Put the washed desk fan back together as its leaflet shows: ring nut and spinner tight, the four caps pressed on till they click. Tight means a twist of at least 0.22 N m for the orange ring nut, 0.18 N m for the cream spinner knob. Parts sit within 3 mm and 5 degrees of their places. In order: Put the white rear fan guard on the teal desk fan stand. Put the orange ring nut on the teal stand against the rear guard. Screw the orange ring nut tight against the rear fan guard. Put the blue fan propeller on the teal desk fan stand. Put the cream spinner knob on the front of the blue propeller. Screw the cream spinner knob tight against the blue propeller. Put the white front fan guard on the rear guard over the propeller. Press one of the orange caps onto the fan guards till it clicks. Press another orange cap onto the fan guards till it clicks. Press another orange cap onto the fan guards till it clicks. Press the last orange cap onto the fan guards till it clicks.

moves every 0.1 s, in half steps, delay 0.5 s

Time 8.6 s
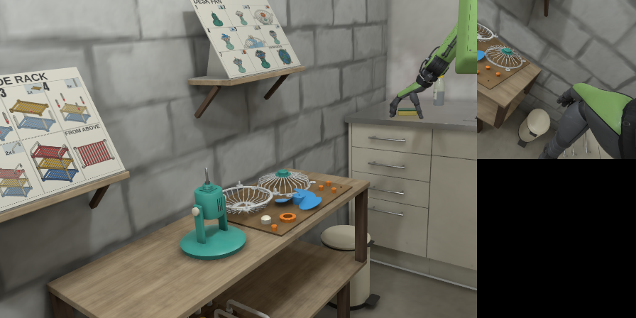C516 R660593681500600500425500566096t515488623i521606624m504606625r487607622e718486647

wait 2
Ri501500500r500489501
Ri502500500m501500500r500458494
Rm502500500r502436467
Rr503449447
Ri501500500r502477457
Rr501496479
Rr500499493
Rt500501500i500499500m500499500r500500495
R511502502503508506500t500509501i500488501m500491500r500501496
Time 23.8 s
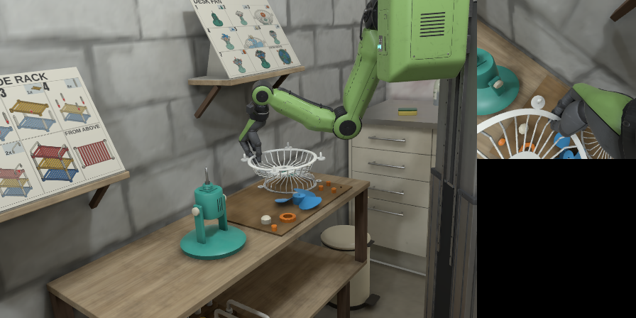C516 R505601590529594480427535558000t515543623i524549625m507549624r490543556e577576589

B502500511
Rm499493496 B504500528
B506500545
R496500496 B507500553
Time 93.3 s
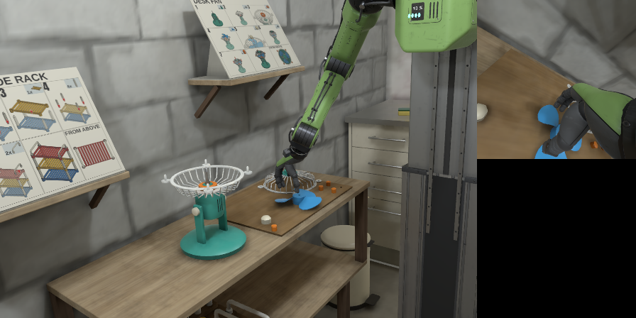C516 R531633605509600501446504584068t515505625i524589625m506589626r490540566e580533620

hold
hold
hold
B496500497
B487500488
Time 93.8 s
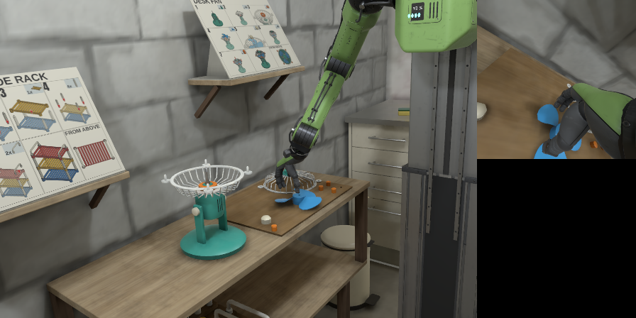C516 R532634605509600501446504584068t515505625i524589625m506589626r490540566e580533620

B479500480
B479500480
hold
hold
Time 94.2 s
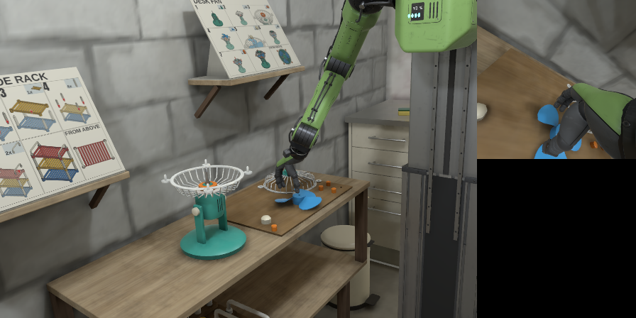C516 R531633605509600501446504584068t515505625i524589625m506589626r490540566e580533620

R491500492
hold
hold
hold
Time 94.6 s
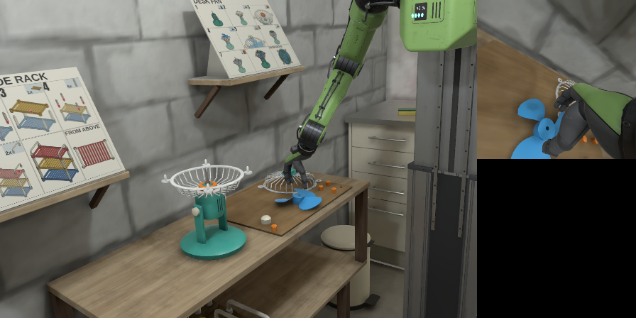C516 R541633616509600500450504587068t515505625i524589625m506589626r490540566e589533627

hold
hold
hold
R497518497500504500500t500504500i500495500m500495500
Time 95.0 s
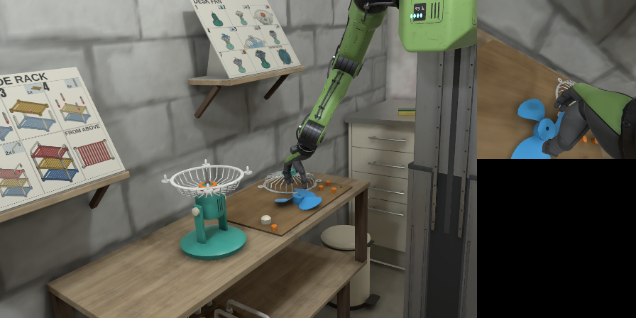C516 R539633614509600501450504587068t515505625i524589625m506589626r490540566e590533627

R497534500499510499500
R500542500499512499500m500495500
R499542499499514499500t500499500i499500500m500499500
R497538500500512500500t500508500i500496500m500496499r500500499
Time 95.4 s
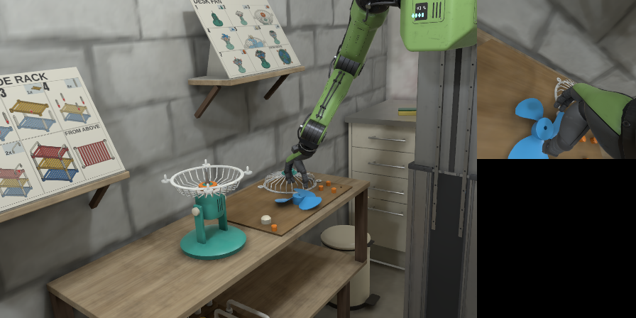C516 R540633615509600501450504587068t515505625i524589625m506589626r490540566e590533627

R497528500500510500500t500502500i500499500m500499500r500500501
R500516500t500506500i500496500m500496500r500500499
Rt500498500i500501500m500501500r500500501
hold
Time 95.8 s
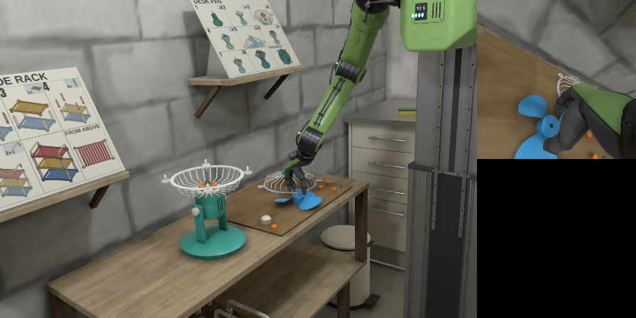C516 R540641615510599499456505590060t515509625i524584625m506584626r490540566e590538623

hold
hold
hold
R501500501
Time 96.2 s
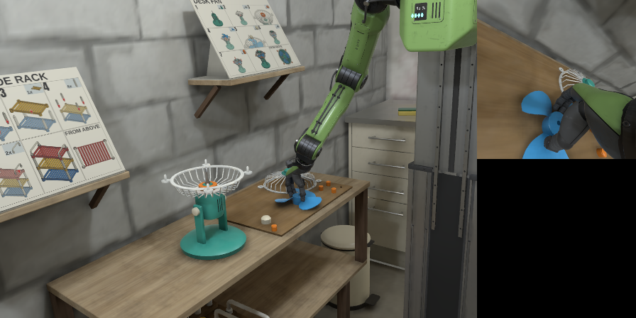C516 R540646615510599498462505592053t515513625i524581626m506581625r490540566e590543618

hold
hold
hold
R499500499t500508500i500492500m500492500
R498500496501500499500t500511500i500488500m500488500
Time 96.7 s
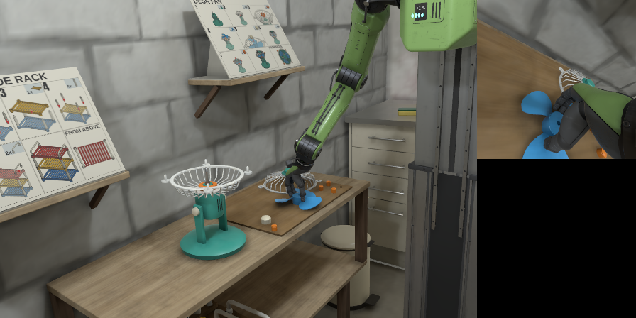C516 R540646615510599498462505592057t515511625i524583626m506583625r490540566e589543618

Rt500511500i500488500m500488500
Rt500501500i500500499m500499500
R500492497500498500500t501505498i500500499m500496498r500500498
R500482497499494501500t501514497i499497499m500493497r500500497
R500468497499490501500t501519496i499493499m499490497
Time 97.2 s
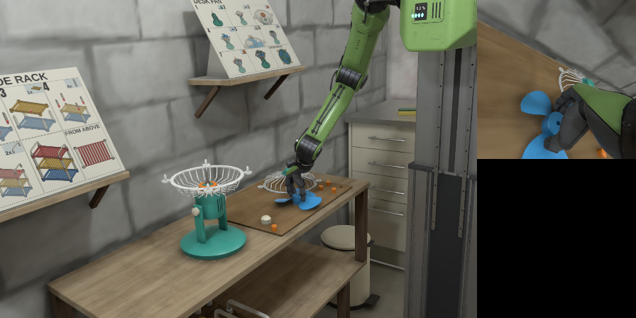C516 R540646615510599498462505592054t515512625i524582626m506581625r490540566e590543618

R501458499501488501500t501517496r500500497
R501452499501486501500t501519495i499490498m500485496r500500497
R501454499501486501500t500516497i500492499m500487497
R501472499t499512498i500494499m500488498r500500497
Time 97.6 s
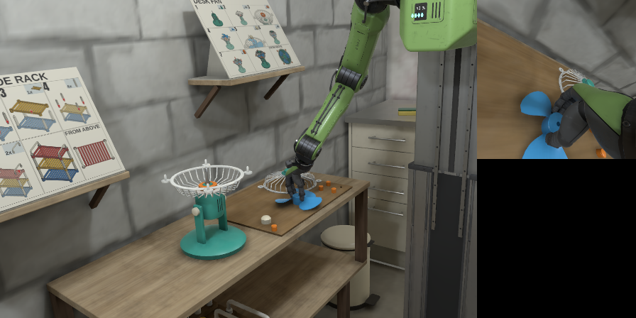C516 R539645615511599499461505592041t515519625i524574625m506576626r490540566e589543618

hold
Rt500514497m500490497r500501497
Rt500515497r500501497
hold
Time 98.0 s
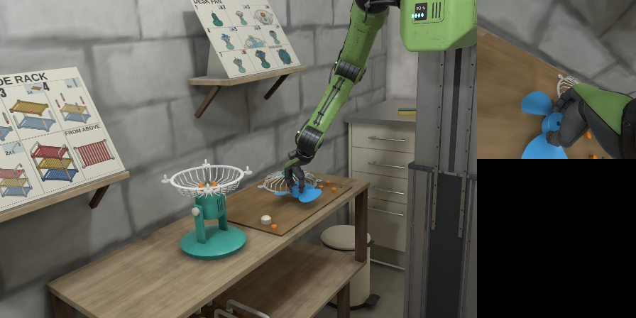C516 R539637615510600500453504588037t516522624i523572625m506576625r490540562e590537624

hold
R486482471503492497500r500501499
R468464438504484496500
R454446411505480494500t500516496r500502499
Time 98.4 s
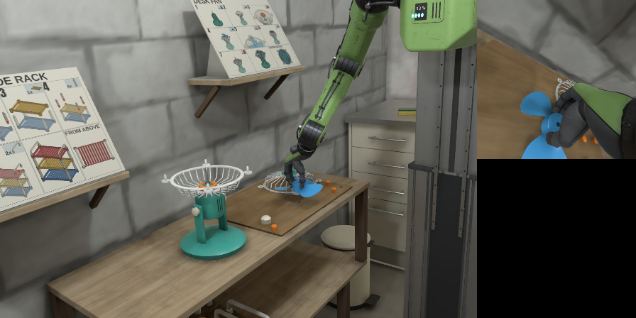C516 R539633615509600501450504587038t515520624i524571625m506575626r490540559e589534627

R451434400507476493500t500515497
R454422397504474493500t500516496
R458412401504474496500t500518496i499494499m500489497
R463406411503476497500t500520496i499493499m500488497
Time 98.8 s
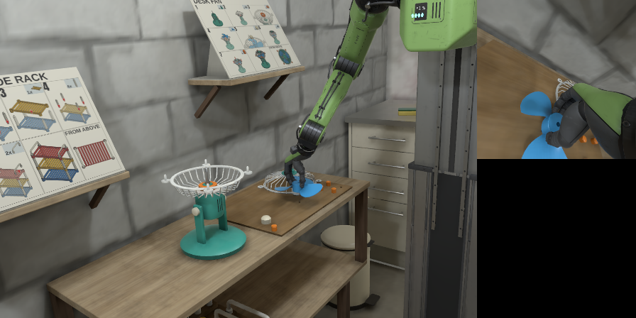C516 R539632613510599502449504586038t515520624i524571625m506575625r490541556e589534626

R466400416501476501500t501521495m500487496
R466394425502476504500
R462394429502478507500i499492498
R441408431500482508500
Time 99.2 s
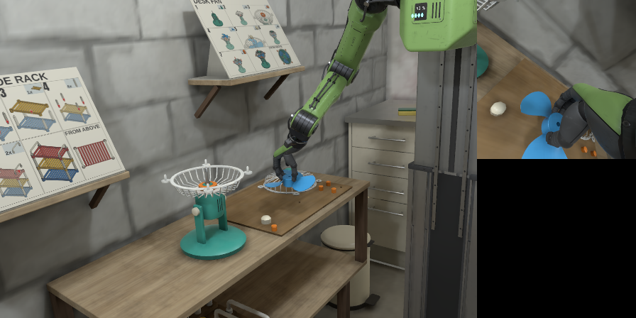C516 R529618593514599508435503576038t515520624i524571625m506575625r490543555e582538622

R416430435497484509500
R394458440497490506500t501517497i499494499m500488497
R382480445496494502500t500515497i499495499m500490497
R374492448496496499500
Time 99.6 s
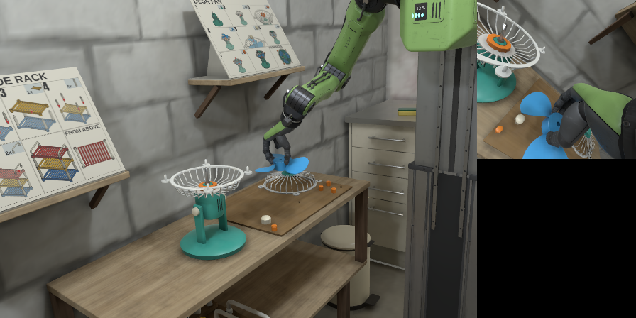C516 R521597575512599512423502563037t515521624i524571625m506575626r490543555e574541617

R372498452494498497500t501518496i499494499m500489497
R377498456493498496500t501520495i499493498m499488496
R387502463493498496500t501521495m499487496
R420512475494496497500
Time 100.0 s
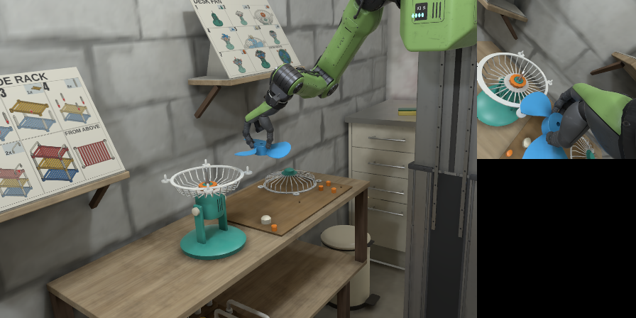C516 R504582562505599512416498554037t515520624i524570625m506575626r490543555e561545606

R453522486496496499500
R480518495
R496506502499498501500
Rt501517496i499494499m500489497
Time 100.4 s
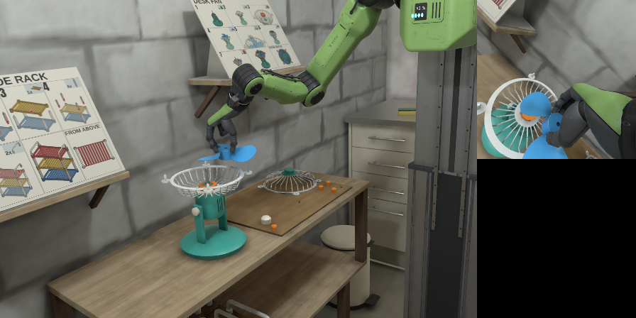C516 R481581552507599509415502553037t515520624i524570625m507575626r490543555e547547586

Rt501514497i499496499m501490497
hold
R500504500499504501500
R500506503497508503500
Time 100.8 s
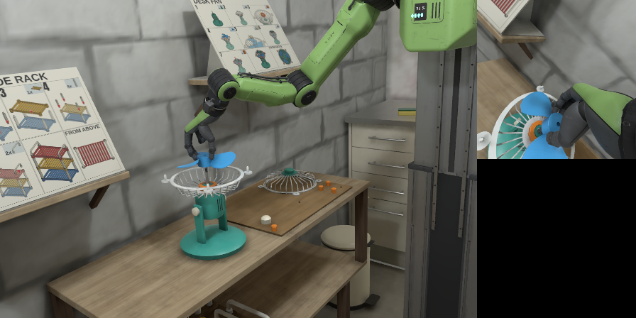C516 R465584547511599505414507550037t515520624i523570625m506575625r490543555e541545577

R500506503
R501506501499500501500
R501510499
R501510499500498500500
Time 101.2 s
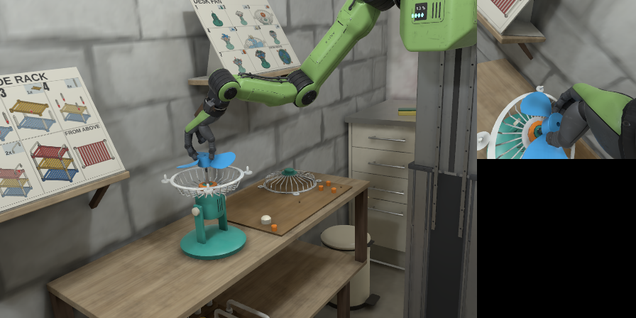C516 R465584547510599505413506550038t515520624i523571625m507575625r490543555e541545578

R500506500
hold
hold
hold
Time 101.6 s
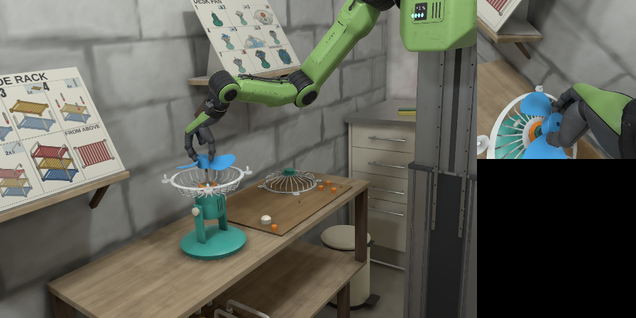C516 R465585548509600503415506552038t515520624i523571625m507575625r490543555e541545578

R500512500500498500500
R500524500499496499500
R500534500499494499500
R500536500499492499500
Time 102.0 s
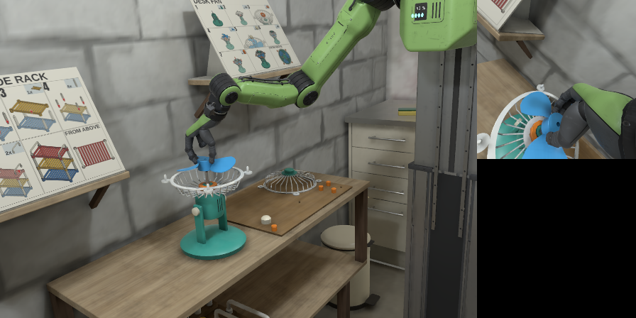C516 R465587548509600503414506552038t515520624i523571625m507575625r490543555e542546578

R503532500
R501522499500496500500
R500514500499496501500
hold
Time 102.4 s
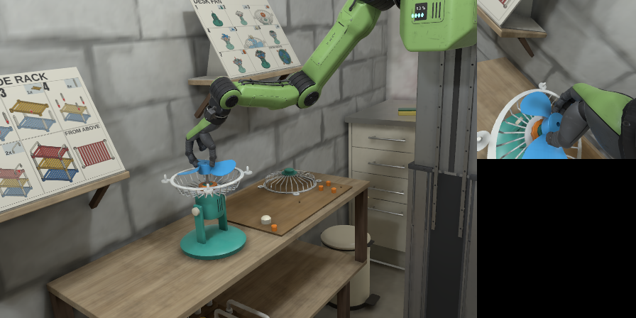C516 R465590548509600503414506550038t515520624i523571625m507575625r490543555e542546578

R500502500
hold
hold
Rt500511498i500497499m499493498
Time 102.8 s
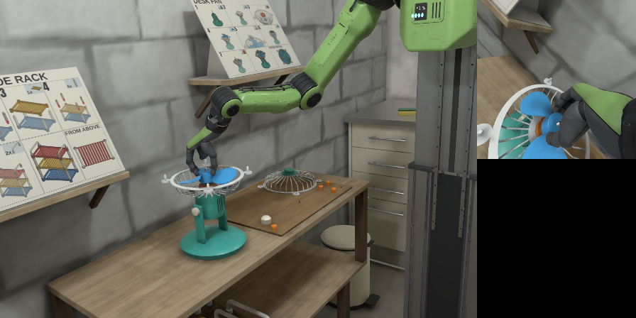C516 R465596548509600503412507546038t515520624i523571625m507575625r490543555e544547578

Rt500504500i500499500m500498500
Rt500499500i500501500m500501500
Rt500498500i500502500m501502500
Rt500497500i500504500m500503500
Rt500496500i500505500m500504500
Ri500506501r500498504
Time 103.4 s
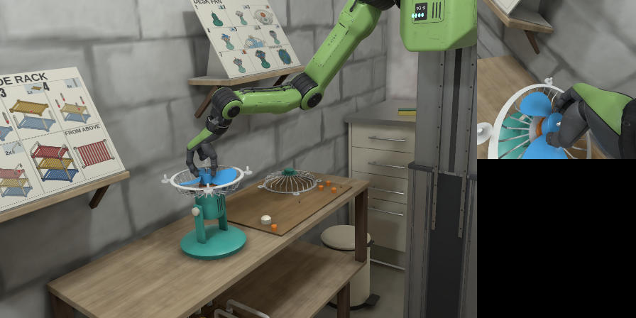C516 R465597548509600503411507546038t515520624i523570624m507575625r490543555e544548578

Rr500497506
Rr500497507
Ri500501500r500499506
R500496500i500501500r500500504
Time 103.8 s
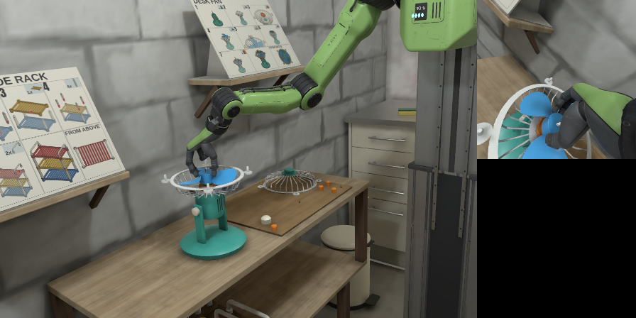C516 R465597548509600503411507546043t515517624i524573625m507577625r490543555e544548578

R501478499503502500500r500500503
R504458498503504500500
R524450498504496504500
R551456495505484507500
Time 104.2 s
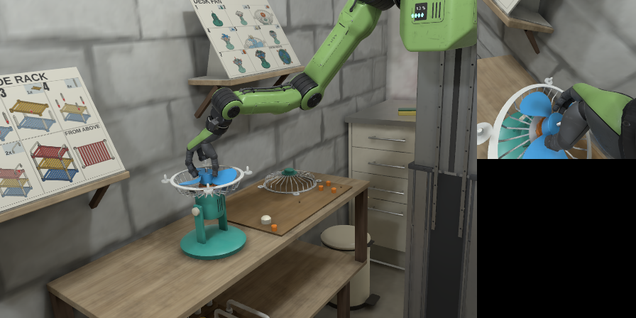C516 R465597548509600503411507546050t515514624i524578625m507580625r490540561e544548578

R582476494506470508500
R605494496505462507500
R620504497503458506500
R629508499500458503500
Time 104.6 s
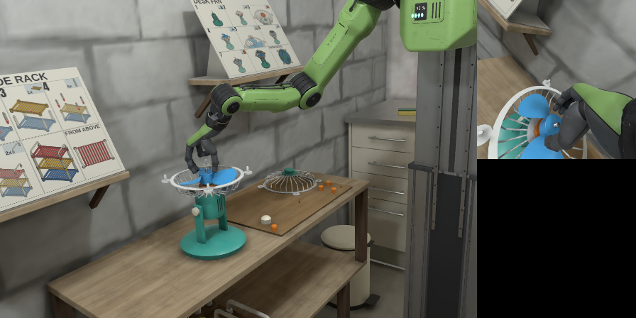C516 R465592548509600504412506547051t515514624i524579625m507580625r490540566e544547578

R635516505500462497500
R632528513500468492500
R613558526499476486500
R586588536501482484500
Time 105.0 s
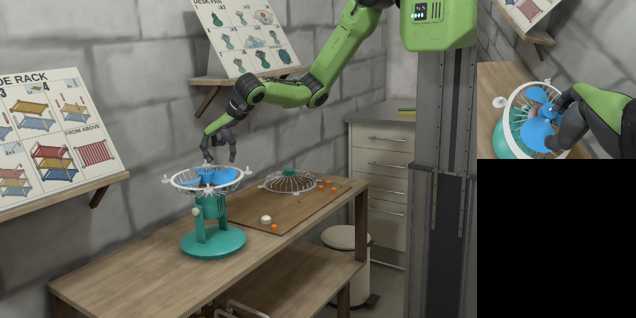C516 R481586547502600508404499530051t515514624i524579625m507580625r490540566e553549591

R556612549502486486500
R525620556504488490500
R491618560504486496500
R465612561506480503500
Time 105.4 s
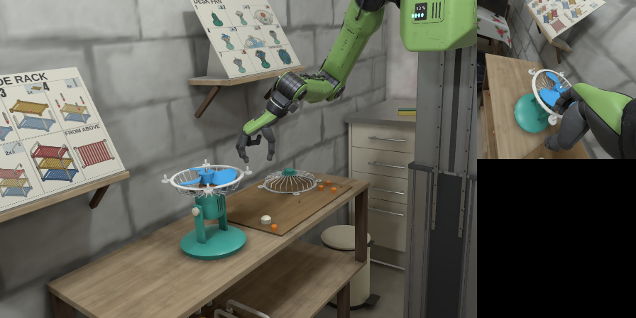C516 R504588548499600509400499505051t515514624i524579625m507580625r490540566e570546609

R449598561506476508500
R440582559506474511500
R445560550503478511500
R459540535503484508500
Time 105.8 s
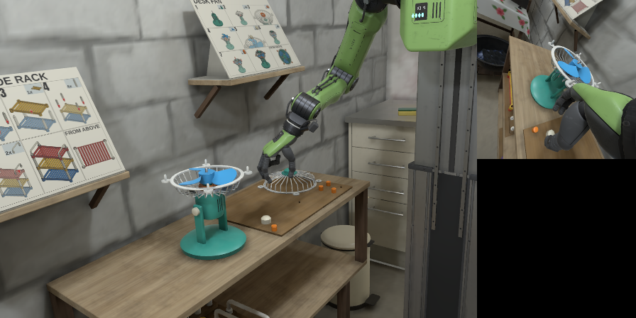C516 R520610559509599511401510491051t515514624i524579625m507580625r490540566e582543616

R475518521503490506500
hold
hold
hold
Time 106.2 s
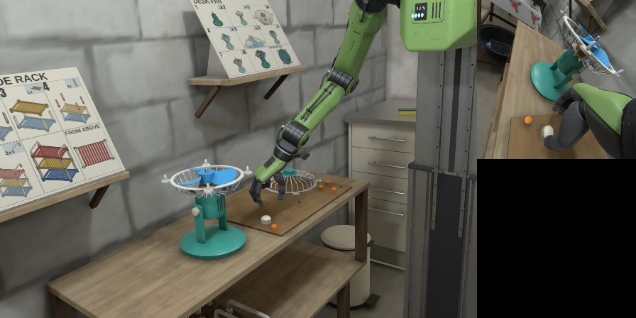C516 R511632572503599516404507475051t515514624i524579625m507580625r490540566e581545614

R507518501499494501500t500501500m500499500
R517536505500490500500t500506500i500497500m500497500r500500499
R517544505500492500500t500501500i500499500m500499500r500500501
R509542503500494500500m500499500
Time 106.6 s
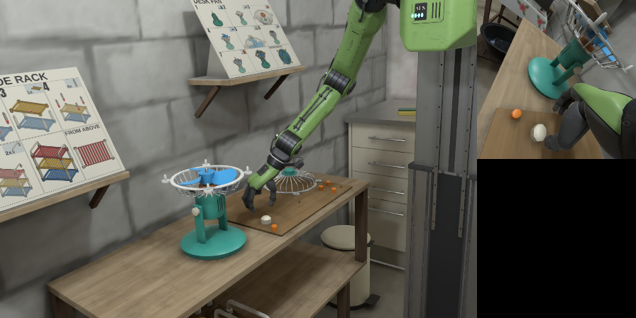C516 R505637577497598518406503467051t515514624i524579625m507580625r490540566e578546612

R506536500r500500501
R501528499t500499500
R500516500
hold
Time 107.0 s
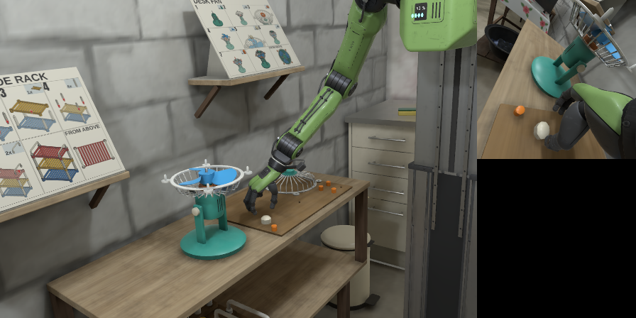C516 R507640577497598517407503464050t515514624i524579625m507580625r490540566e580547611

R501500501
hold
hold
hold
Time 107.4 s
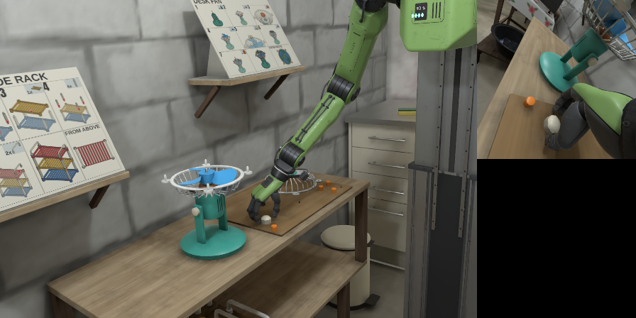C516 R508648578496598517408503461048t515515624i524578625m507578625r490540567e580551606

hold
R501500501
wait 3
Rt500508500i500492500m500491500
Rt500512500i500488500m500488500
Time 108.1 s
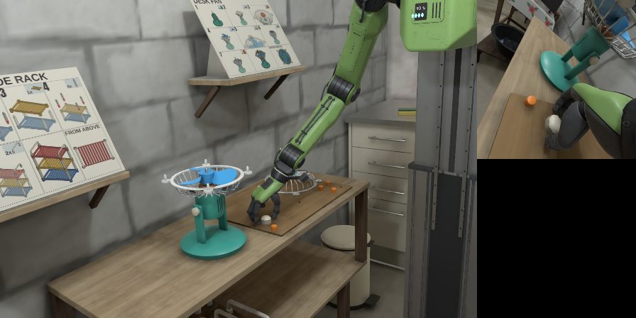C516 R508649578496598517408503461048t515515624i524578625m507578625r490540567e580551605

Rt500512500i500488500m500488500
Rt500511500i500492500m500494500
Rt500499500i500499500m500499500
Rt501507498i499496499m499496498r500500499
Rt502514496i499493498m499492497r500500497
Rt502521494i499490497m499490496
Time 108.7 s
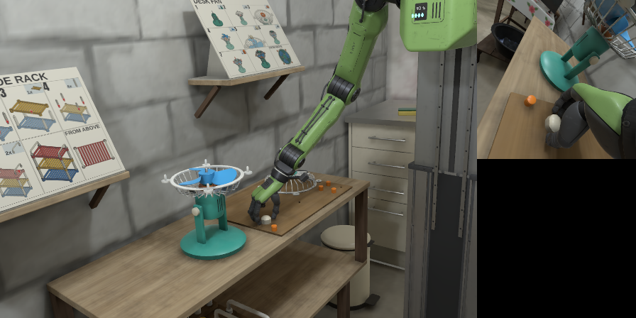C516 R508649578496598517408503461041t515519624i524575626m507574626r490540567e580551605

Rt502519494r500500497
R501500499t502520494i499489497m500490496r500500497
R501496499m500490497r500500497
R501488499i498488497r500500497
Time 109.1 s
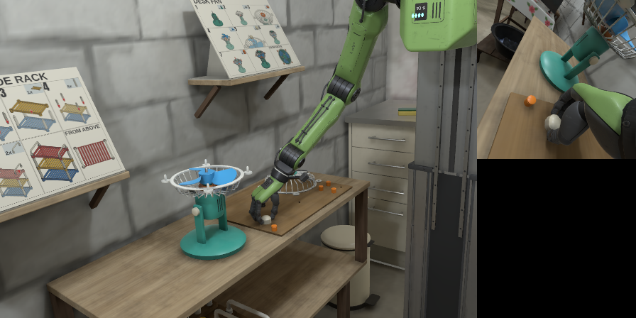C516 R508649578496598517408503461028t515524625i524567626m506568626r490540566e580551605

R500478500
R500466500r500501497
R500458500500502500500
R500456500
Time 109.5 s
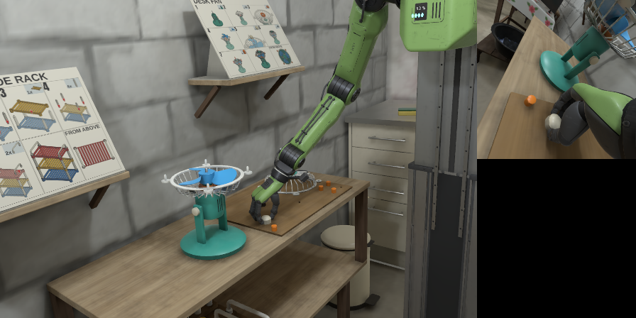C516 R509649578496598517408503461025t515526624i524567625m506566625r490540563e580551605

R501466499500502500500r500501498
R501484499
hold
Rr500501499
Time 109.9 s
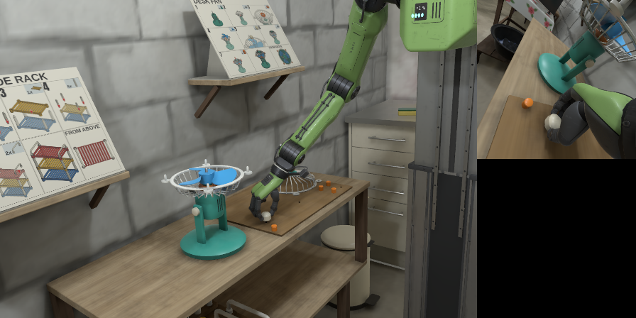C516 R509645578496598517408503461025t515526624i524566626m506566625r490540559e580549609

hold
R496494502497508500500
R490482505494520497500
R485468510491534497500
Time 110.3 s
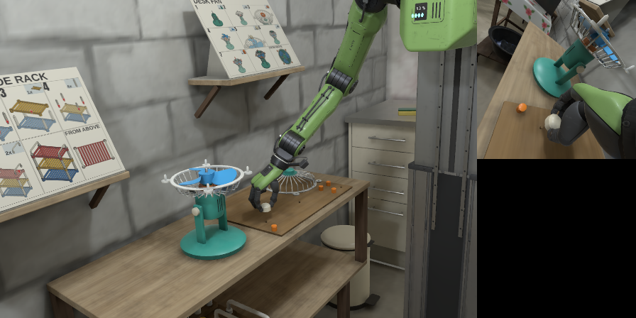C516 R509638578496598517407503462025t515526624i524566626m506566625r490542557e580545614

R481456512490546496500
R481450512491552497500
R482446511492554500500
R485440505494554503500
R486432501499554504500
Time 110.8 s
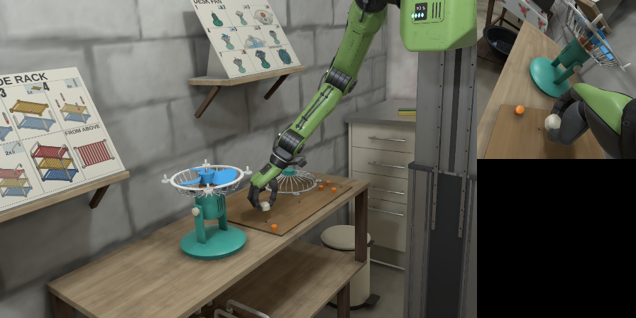C516 R508637578498599516405503469025t515526624i524566626m506565625r490543556e579544615

R487422493502552507500
R488412489506550508500
R487402482510544510500
R481392471512536508500
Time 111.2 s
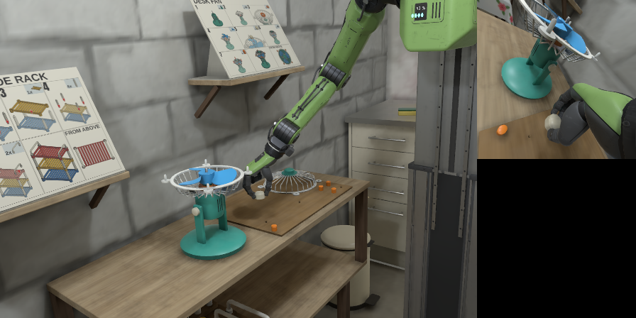C516 R504627581504600508400503504025t515526624i524566626m506565625r490543556e575540619

R467396456513524504500
R445410441510510498500
R424434429505496491500
R408460423501484487500
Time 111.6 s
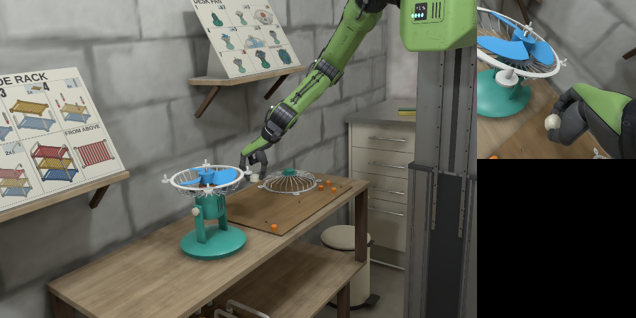C516 R502613580502600507407499537025t515526624i524566626m506565625r490543556e569537619

R401482422498474487500
R401492424497468489500
R418504438498470490500
R445518460498476493500
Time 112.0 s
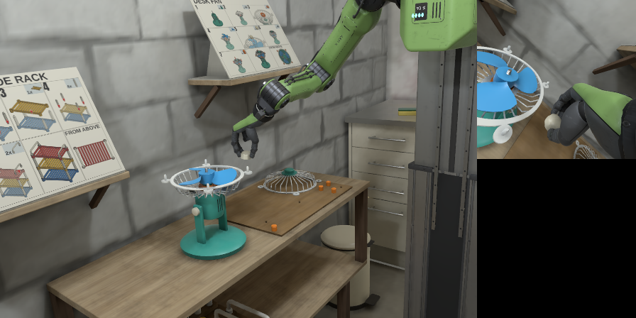C516 R494589571500599515418491557024t515526624i524566626m506565625r490543556e559541610

R472522480499484499500
R491514495499492501500
hold
hold
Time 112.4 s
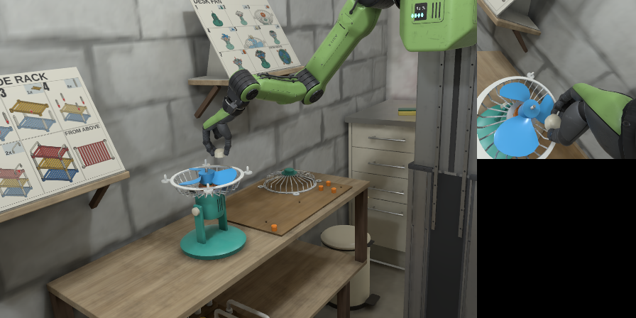C516 R474584555507599515410500543024t515526624i524566626m506565625r490543556e547546589

hold
R497504497497504500500
R496508499496508499500
R497510500
